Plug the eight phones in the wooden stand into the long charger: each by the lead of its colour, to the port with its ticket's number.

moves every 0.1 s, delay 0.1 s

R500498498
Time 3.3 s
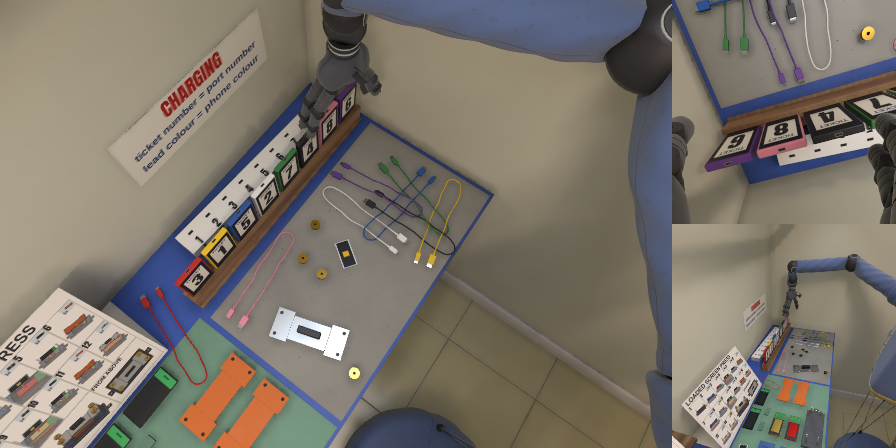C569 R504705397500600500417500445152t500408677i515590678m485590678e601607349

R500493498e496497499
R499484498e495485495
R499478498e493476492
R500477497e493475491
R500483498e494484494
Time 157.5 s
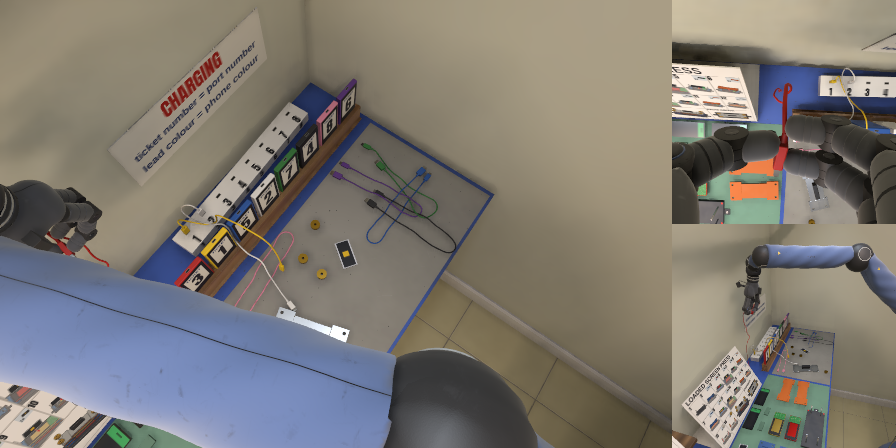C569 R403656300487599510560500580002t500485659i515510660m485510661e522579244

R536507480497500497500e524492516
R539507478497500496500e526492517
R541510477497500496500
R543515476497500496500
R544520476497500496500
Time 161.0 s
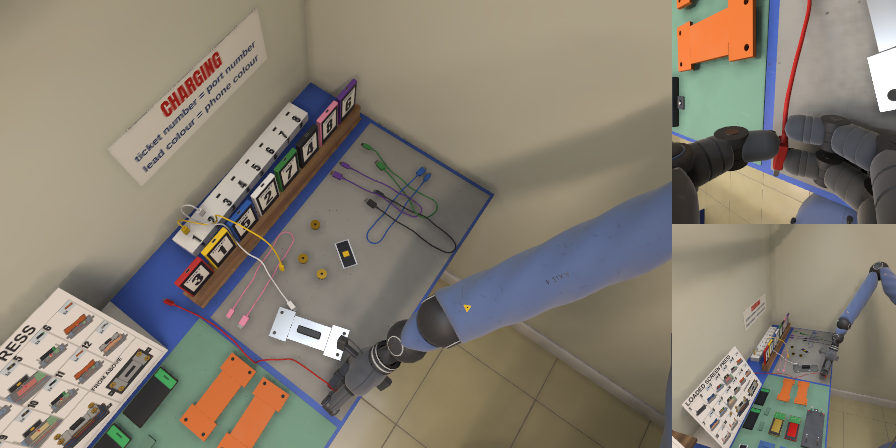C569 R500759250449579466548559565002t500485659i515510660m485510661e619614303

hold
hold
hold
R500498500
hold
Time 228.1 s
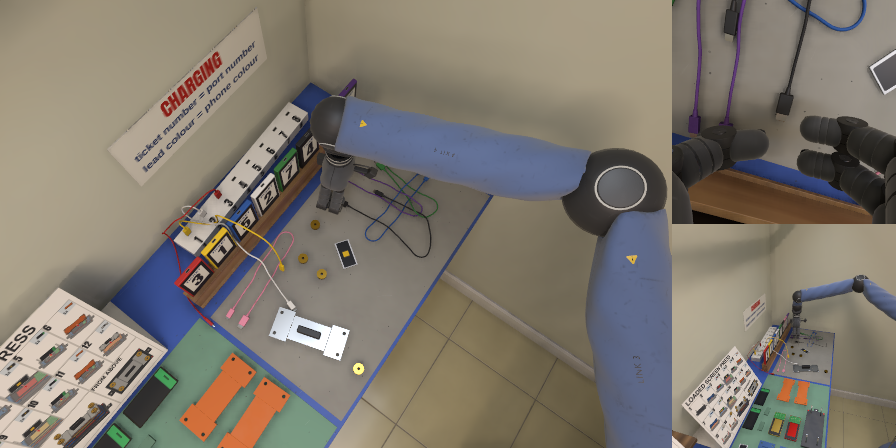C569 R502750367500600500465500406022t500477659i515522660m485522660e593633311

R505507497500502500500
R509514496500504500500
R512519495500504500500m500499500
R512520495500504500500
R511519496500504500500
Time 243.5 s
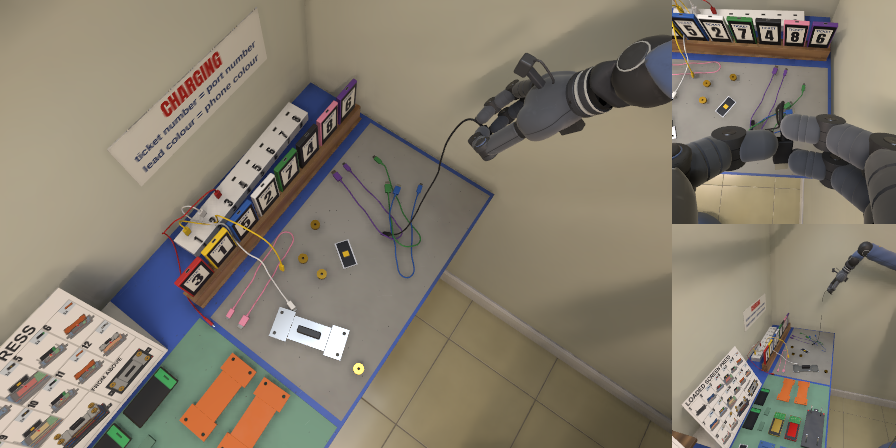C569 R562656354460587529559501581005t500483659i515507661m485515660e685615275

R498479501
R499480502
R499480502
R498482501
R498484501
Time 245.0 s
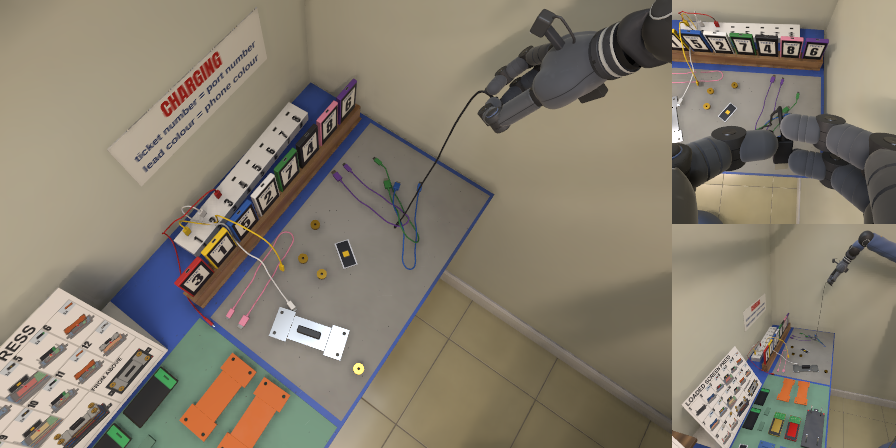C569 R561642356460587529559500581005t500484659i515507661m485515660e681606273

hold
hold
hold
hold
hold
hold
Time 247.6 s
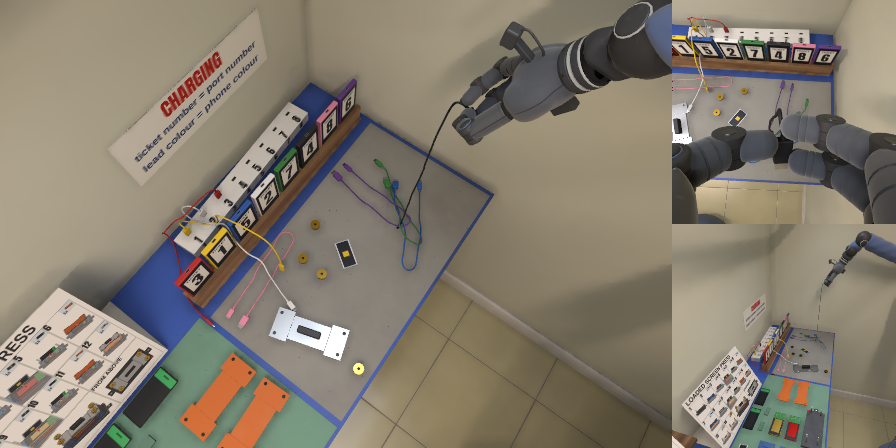C569 R550638349460587530559500581005t500484659i515507661m485515660e675601274

R484543487
R486485494
R488438492
R486455486e482467488
R488491489e491483493
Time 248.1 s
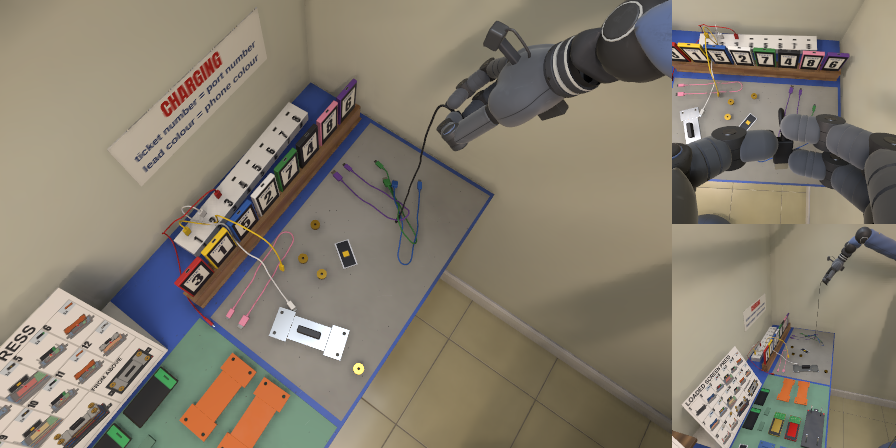C569 R542633343460587530559500581005t500484659i515507661m485515660e670595273

R494505497e497495498
hold
hold
hold
hold
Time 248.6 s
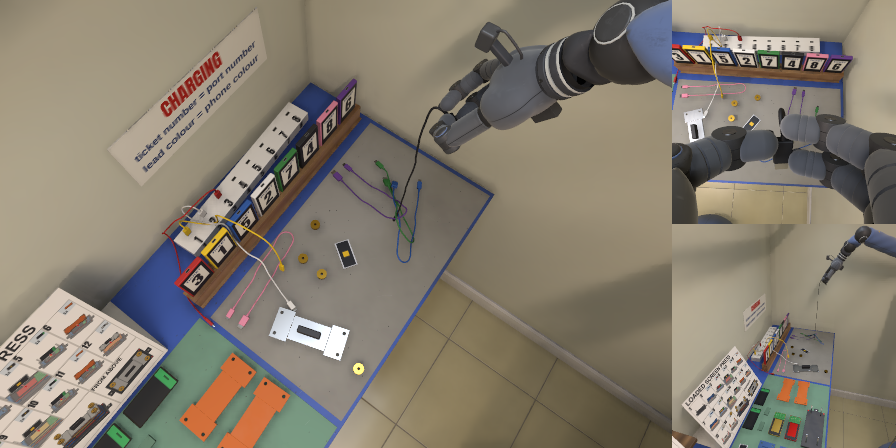C569 R541635343460587529559500581005t500484659i515507661m485515660e670593272

R499498497
R499498498
R499498498
hold
hold
hold
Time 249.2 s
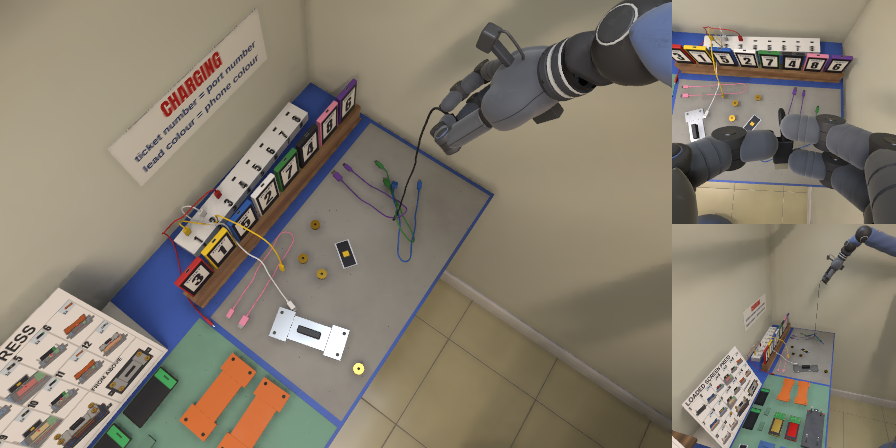C569 R541634343460587529559500581005t500484659i515507661m485515660e670593272

hold
hold
R495502492498503500500
R490506484495507499500
R481510472491512498500
R474513463488516497500e469480503
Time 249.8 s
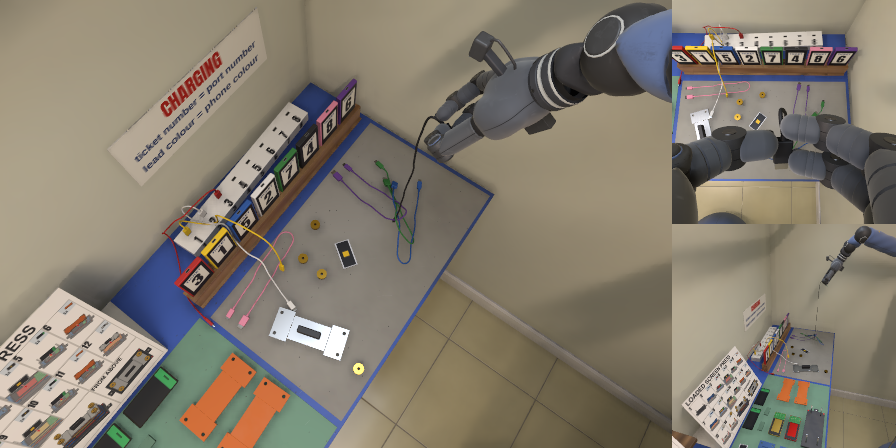C569 R537637336463589527567505574005t500484659i515507661m485515660e665591273

R471517458487519496500e463472497
R471517456487520495500e460477502
R471518456487520495500e457488510
R471518456488520495500e456491512
R472522455489520495500e458484501
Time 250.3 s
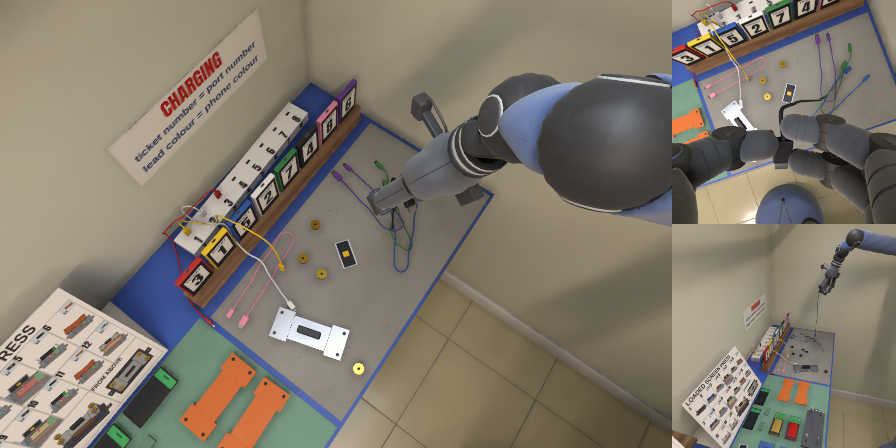C569 R522647314479596516590512542005t500484659i515507661m485515660e645580274

R475524455490520495500e463483498
R478526455491519496500e466484495
R479528456492517496500e468491501
R481529457493517496500
R480530458494517496500
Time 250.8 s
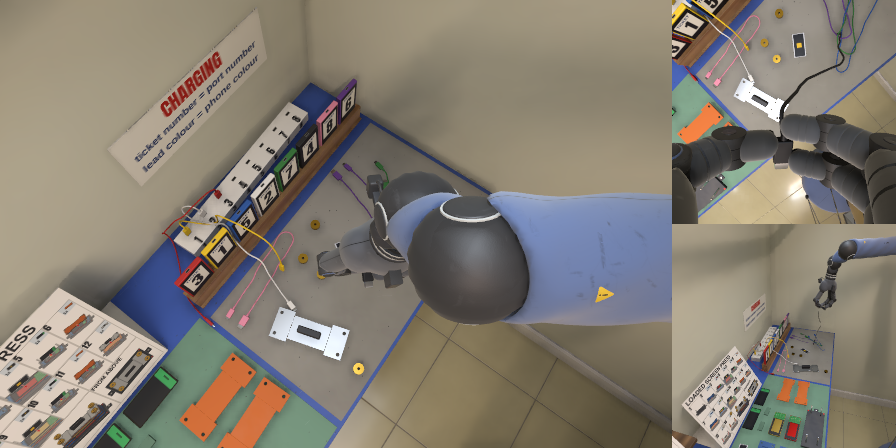C569 R509662290492599507599507507005t500484659i515507661m485515660e627573273

R481531459494517496500
R481531458494516496500e465501506
R483533459496514497500e468500503
R485534462497512498500e471510511
R487536467498510500500
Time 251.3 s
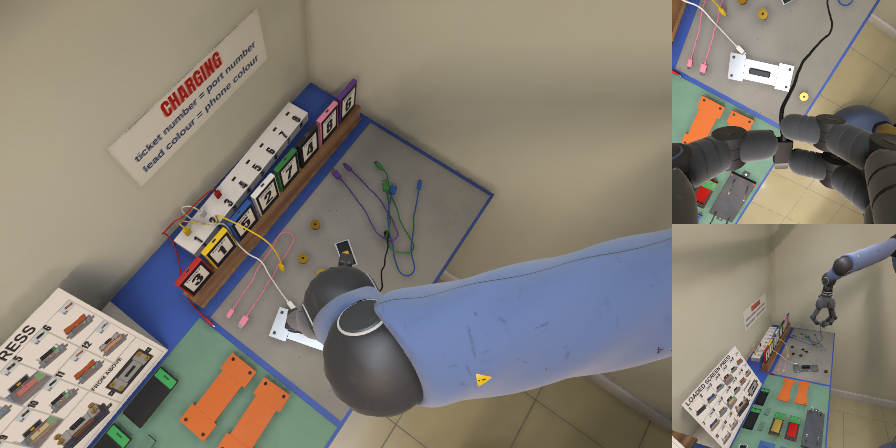C569 R499681269501600501598500478005t500484659i515507661m485515660e609575277

R488539472499508501500
R489540473499507501500
R489539472499507501500
R488539471500507501500
R488539471500507501500
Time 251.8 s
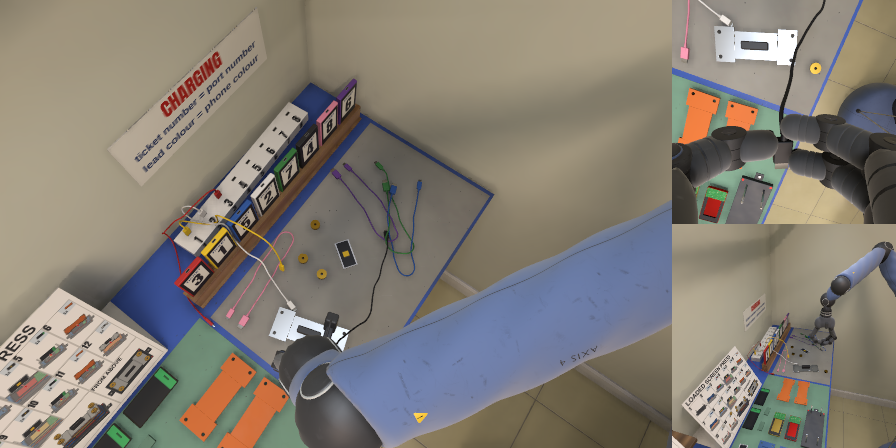C569 R492703254500600501593500464005t500484659i515507661m485515660e593585286

R489538473499506501500
R490535477499505501500
R492533480
R495530483
R495529485e477526512
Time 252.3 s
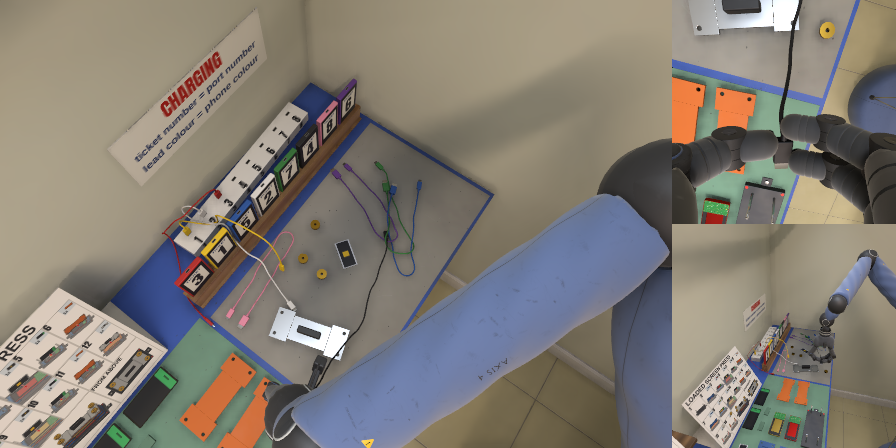C569 R487723242500600500591500458005t500484659i515507661m485515660e576595290

R495529486e477527511
R495529487e477523507
R495529487
R496528486
R496526487
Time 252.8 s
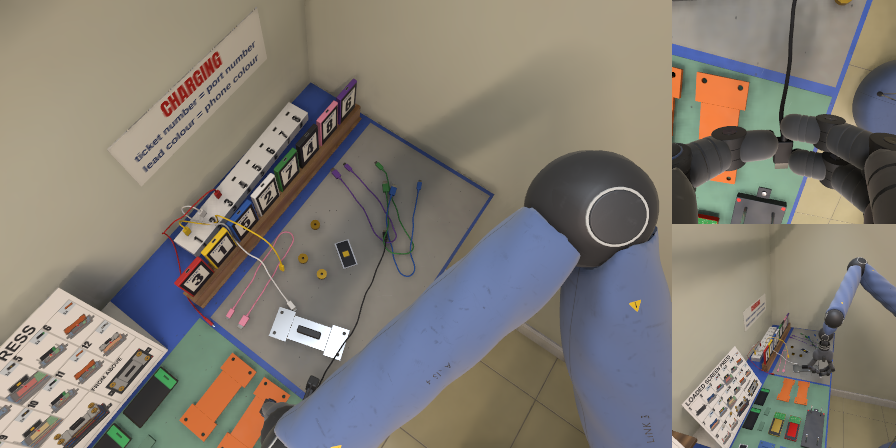C569 R483739236500600500591500458005t500484659i515507661m485515660e563605293

R497520490
R499512494
R500505496
hold
R501498499500501500500
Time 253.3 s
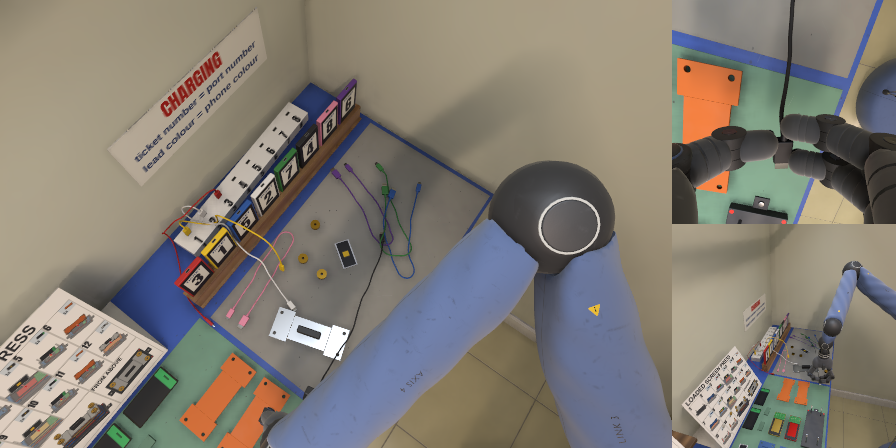C569 R482746233500600500591500458005t500484659i515507661m485515660e557608292

hold
R501498499500500500500
R501499499
hold
hold
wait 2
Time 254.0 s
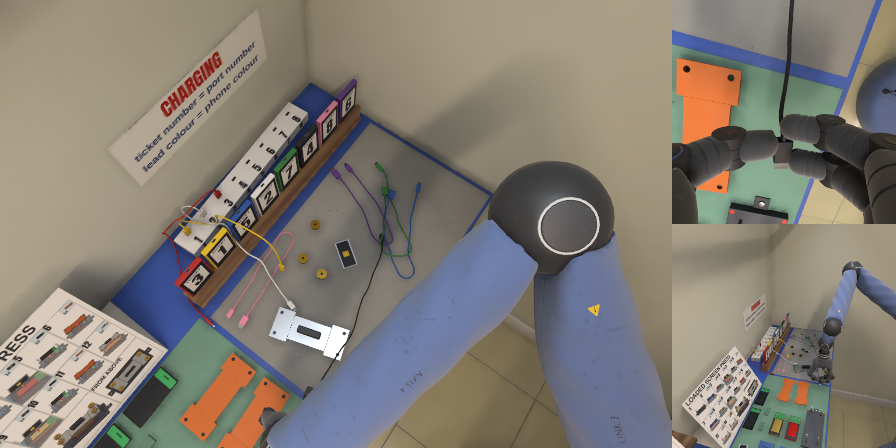C569 R482746233500600500590500457005t500484659i515507661m485515660e557608292

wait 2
R501489500
R501479501
R502465501
R502453502
R503445504
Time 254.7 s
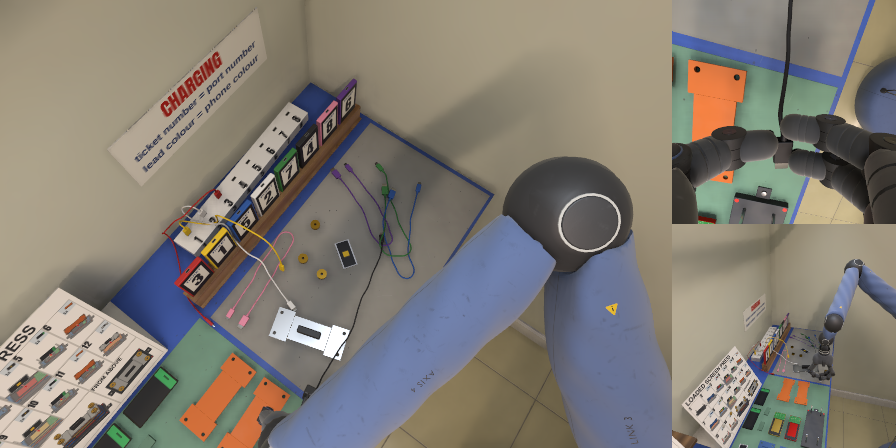C569 R482736233500600500590500457005t500484659i515507661m485515660e564602291

R504442506500499500500
R506439510500498499500
R507437514500497499500
R508435515501497499500
R508435516501496499500e531470483
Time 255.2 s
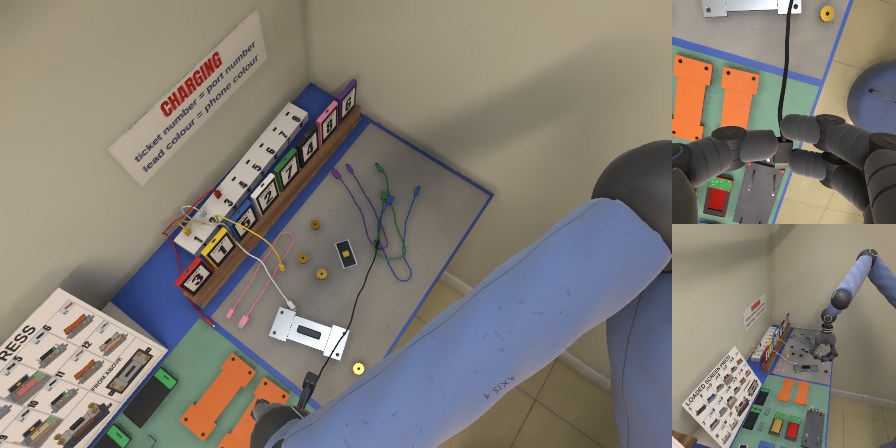C569 R485704239499600499592500460005t500484659i515507661m485515660e582588287

R510436520501494500500e533471482
R513439525501492501500e535474483
R516444531502488501500e537477484
R517447536503485502500
R518450538504484502500
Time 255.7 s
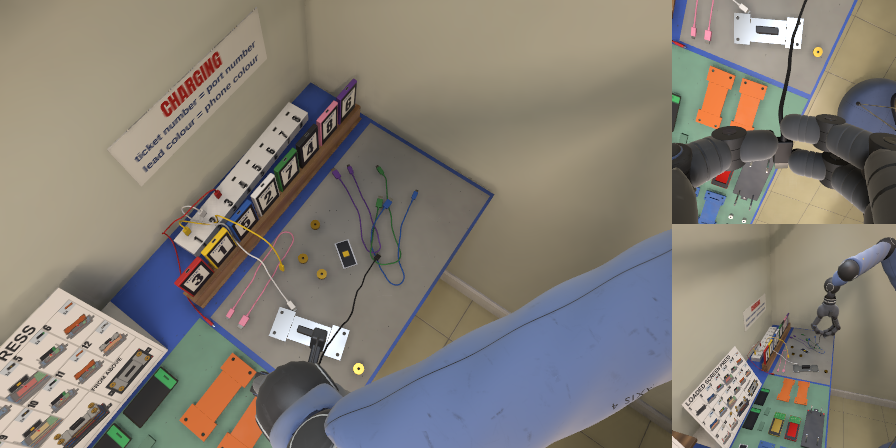C569 R491672253497600501597503476005t500484659i515507661m485515660e603575278

R518453537504484502500
R515463529504488502500e526478475
R510475518503492501500e517476472
R505486508e507483481
hold
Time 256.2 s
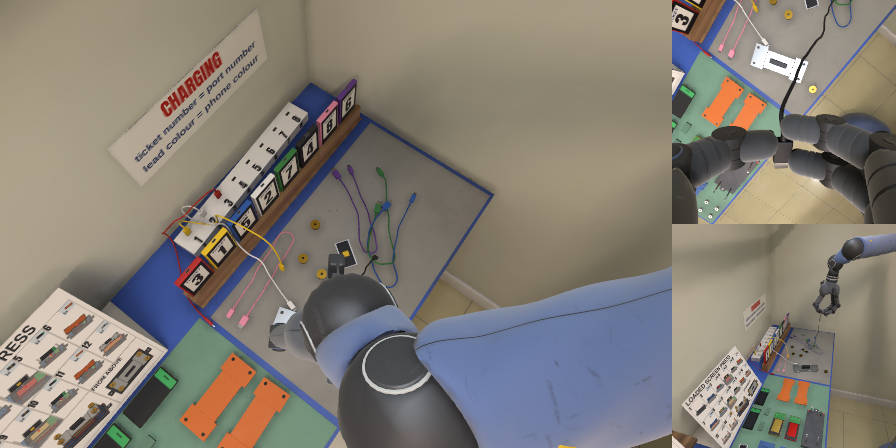C569 R498654268493600504600507497005t500484659i515507661m485515660e616565266

R501500501501500500500
hold
hold
R502497498
hold
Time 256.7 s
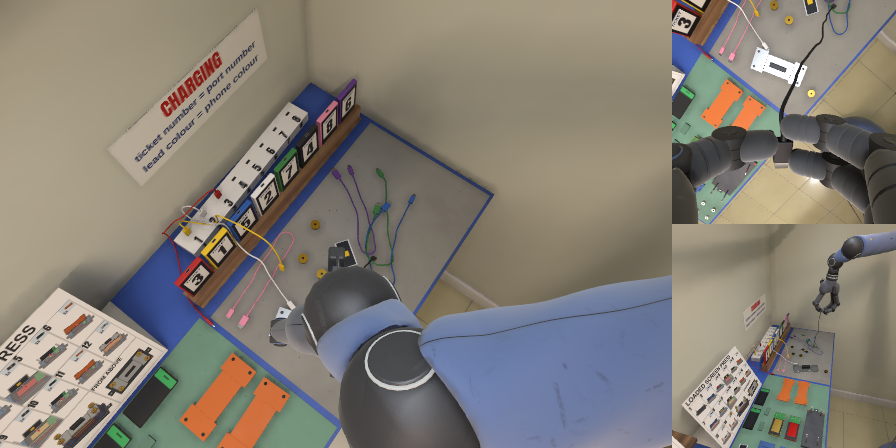C569 R498654268493600505600507498005t500484659i515507661m485515660e616564266

hold
hold
hold
hold
hold
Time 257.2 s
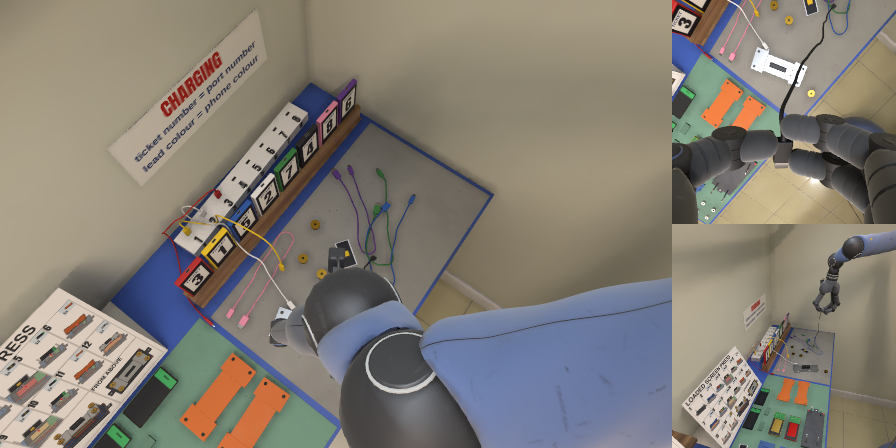C569 R498654268493600505600507498004t500484659i515507661m485515660e616564266

hold
hold
hold
hold
hold
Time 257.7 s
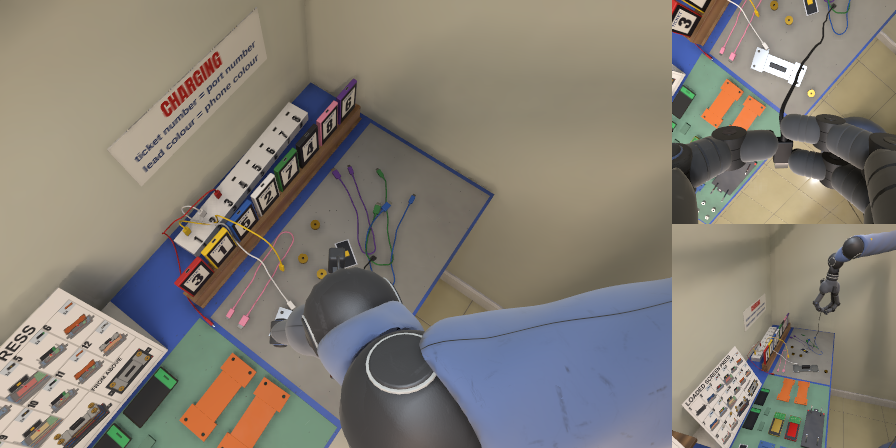C569 R498654268493600505600507498004t500484659i515507661m485515660e616564266

hold
hold
hold
hold
hold
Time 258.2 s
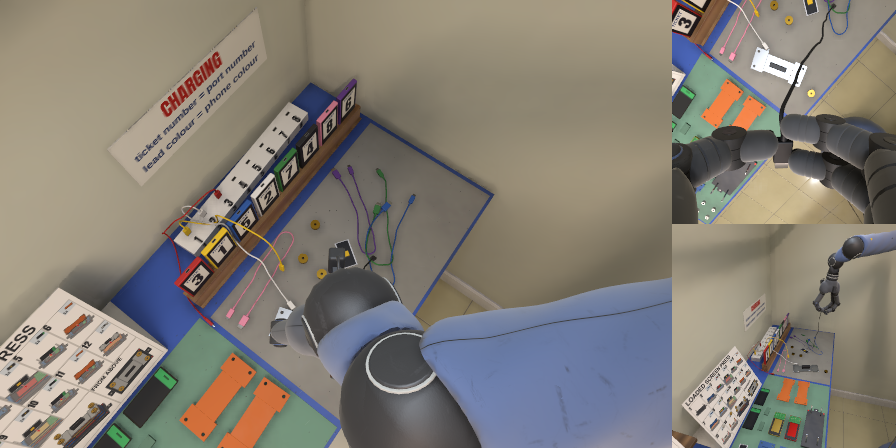C569 R498654268493600505600507498004t500484659i515507661m485515660e616564266

hold
hold
hold
hold
hold
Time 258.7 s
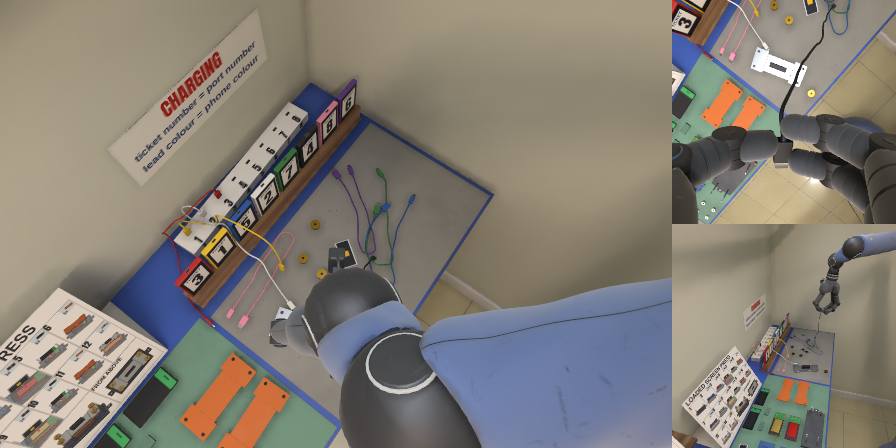C569 R498654268493600505600507498004t500484659i515507661m485515660e616564266

hold
hold
hold
hold
hold
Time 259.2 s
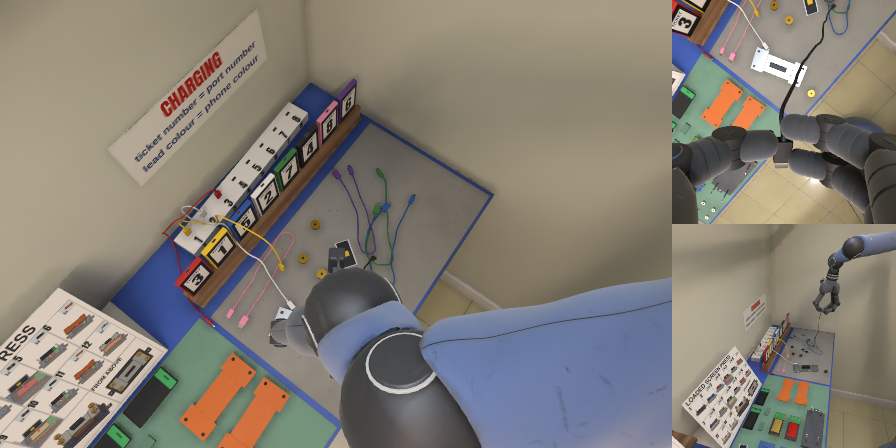C569 R498654268493600505600507498004t500484659i515507661m485515660e616564266

hold
hold
hold
hold
hold
hold
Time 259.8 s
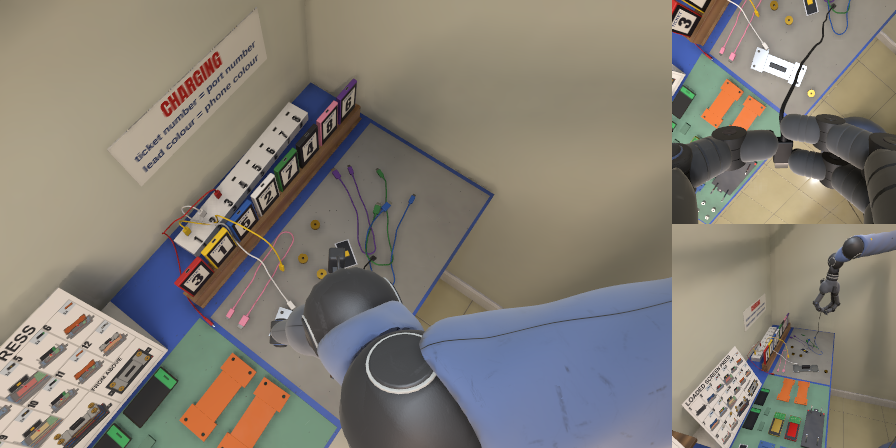C569 R498654268493600505600507498004t500484659i515507661m485515660e616564266

hold
hold
hold
hold
hold
hold
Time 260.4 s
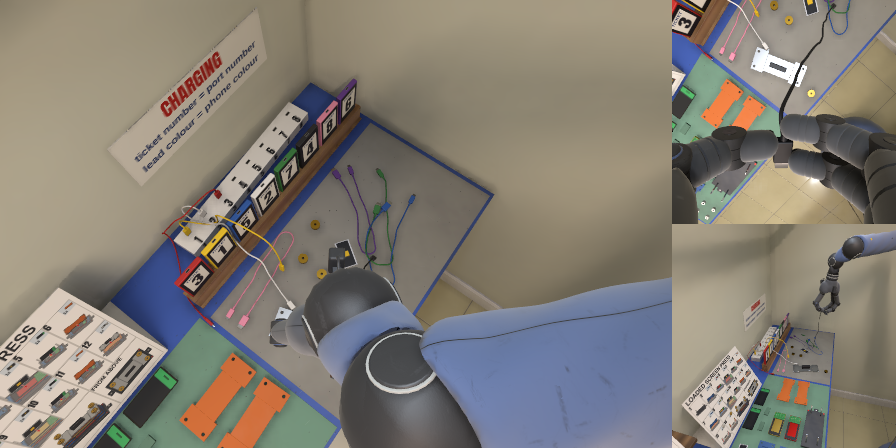C569 R498654268493600505600507498004t500484659i515507661m485515660e616564266

R504496503500498500500
R507493509501495501500
R512489517502491501500
R517485525503488501500
R521480534503485502500
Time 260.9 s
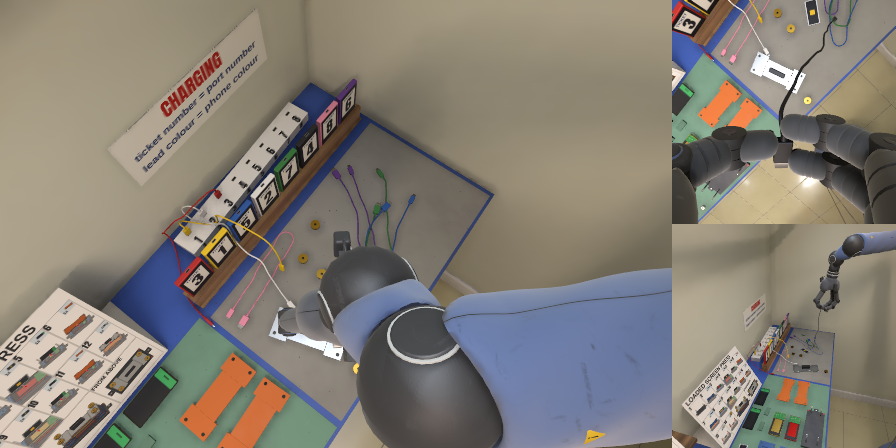C569 R502650276491599506599508510004t500484659i515506661m485515660e622563264

R524477540504482502500
R525476542505481501500e521504498
R523477542506481501500e518509504
R521479541506481501500e515509506
R519480540506482501500e512507505
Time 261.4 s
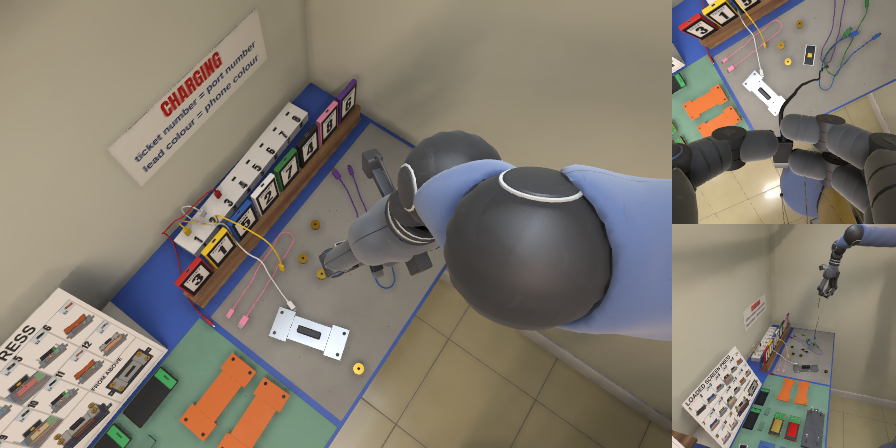C569 R514639298485598510589509544004t500484659i515507661m485515660e635566263

R518481538506483500500e508506505
R516483537506483500500e505506505
R512485535506484500500e501504504
R508489533505487500500e497502504
R502492530505490500500e491501504
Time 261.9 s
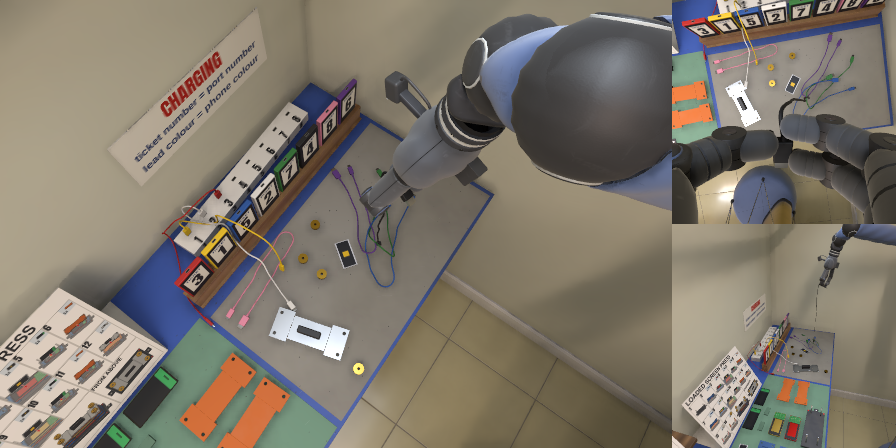C569 R522631319480597513572505569004t500484659i515507661m485515660e639568264

R496496527504492500500e487501506
R491500525503494500500e484500506
R489502524503495500500e481496502
R488502523503496500500e480493498
R489500521503496501500e481496500
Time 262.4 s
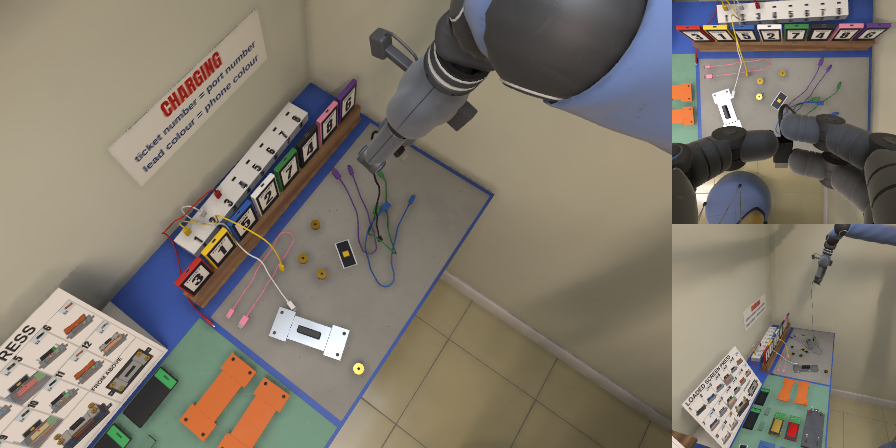C569 R517631333479597515563502577004t500484659i515506661m485515660e631565264

R491500519502496501500e484501505
R493501516502497501500e487504509
R495500511
R497500506501499500500
R499499501501499500500
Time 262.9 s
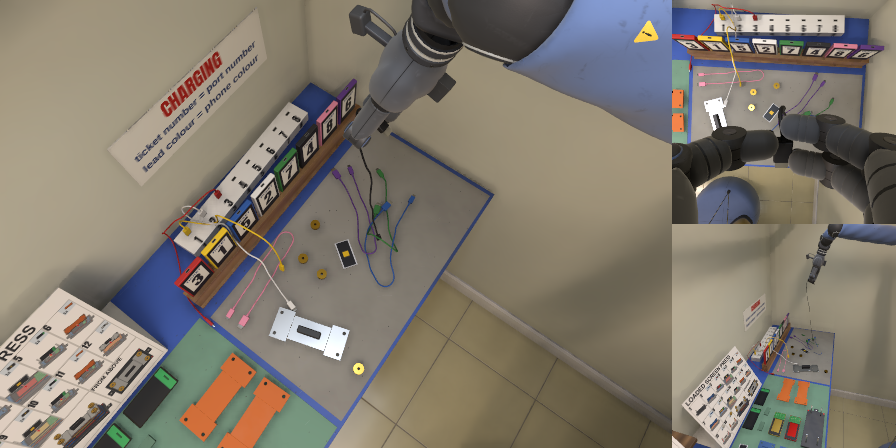C569 R513632341478596515559500580004t500484659i515506661m485515660e625565265

hold
R501498498501500501500
R501498499
hold
R501499499
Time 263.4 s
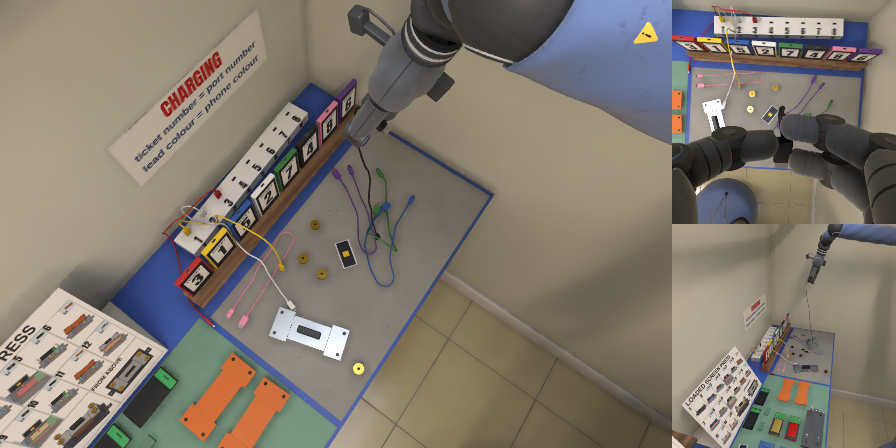C569 R513632342478596516559500581004t500484659i515506661m485515660e625565265

hold
hold
hold
hold
hold
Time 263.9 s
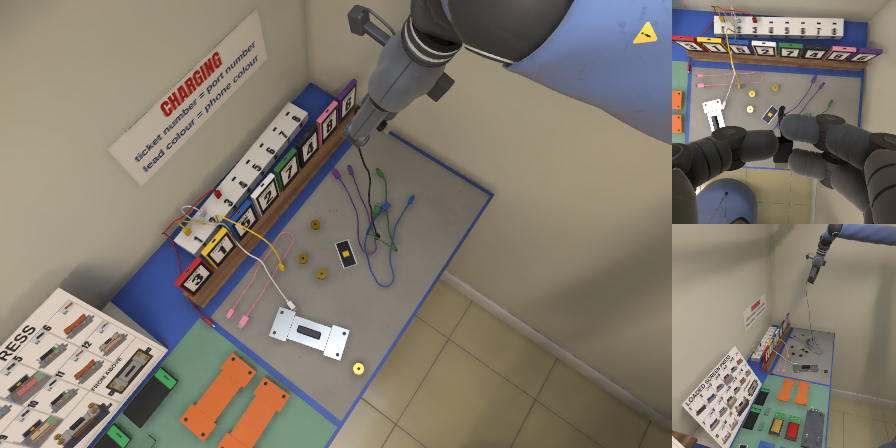C569 R513632342478596516559500581004t500484659i515506661m485515660e626565265

hold
hold
hold
hold
hold
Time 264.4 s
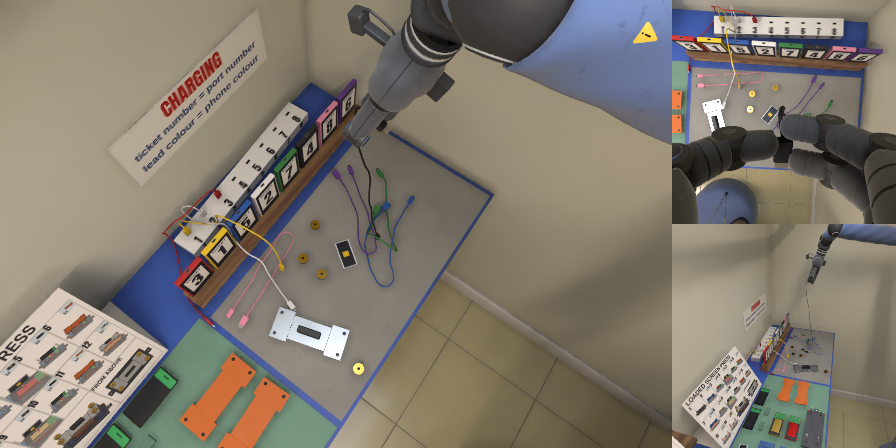C569 R513632342478596516559500581004t500484659i515506661m485515660e626565265

hold
hold
R505499502
R510499508501500501500
R519499516502500503500
R527500523503500504500
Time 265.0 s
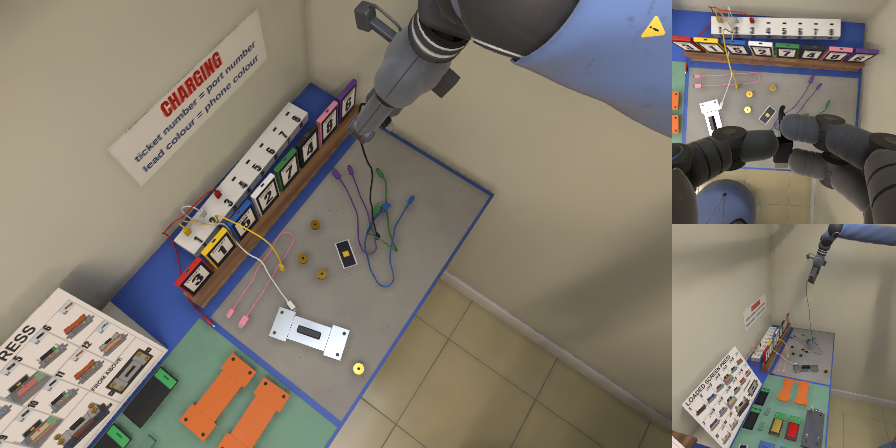C569 R517632346476595518559500581004t500484659i515506661m485515660e629567266

R534501530504500505500
R537501534504500506500
R539501535504500506500
R539502534505500505500e530522510
R535502530504501505500
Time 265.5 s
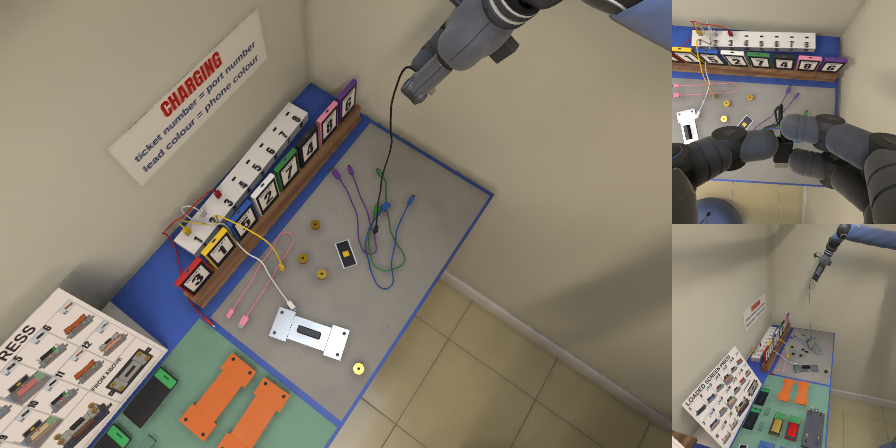C569 R536634364466591524558500581004t500484659i515506661m485515660e647575269

R529501525504501504500
R521499518503500503500
R513499510502500501500
R505499504
R500499500501501500500
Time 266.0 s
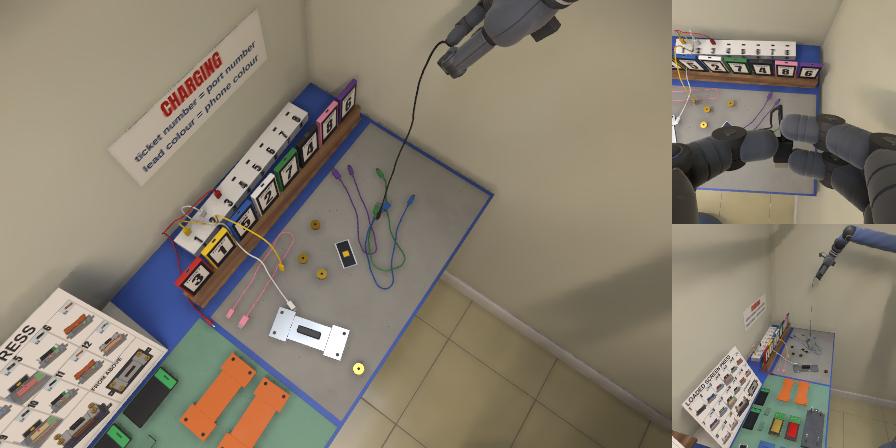C569 R546635373462589527559500581004t500484659i515506661m485515660e655580270

R499498499
hold
hold
R499499498
hold
